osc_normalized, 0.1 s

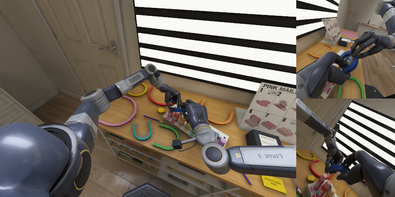R 476 7 241, 64 31 -70, 63 30 71, 17, tips 15 29 124, 24 61 125, 6 61 125, -10 43 56, -22 42 50. L 498 56 196, -65 -35 -67, -46 89 -2, 9, tips 15 -34 124, 23 -59 125, 6 -58 125, -10 -42 56, -22 -42 51. Base. Camera 108 32 656, 64 28 -72, 40 -92 0

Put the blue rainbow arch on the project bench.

[-0.027, -0.012, 0.028, 0.000, 0.000, 0.000, 0.46, 0.000, -0.021, 0.000, 0.001, 0.024, 0.000, 0.000, 0.027, 0.000, 0.000, 0.000, 0.000, 0.000, 0.000, 0.000, 0.000, 0.000, 0.000, 0.000, 0.000, 0.000, 1.00, 0.000, -0.009, -0.003, -0.003, 0.006, -0.001, 0.000, 0.007, -0.001, 0.000, 0.000, 0.000, 0.000, 0.000, 0.000, 0.000, 0.000, 0.000]
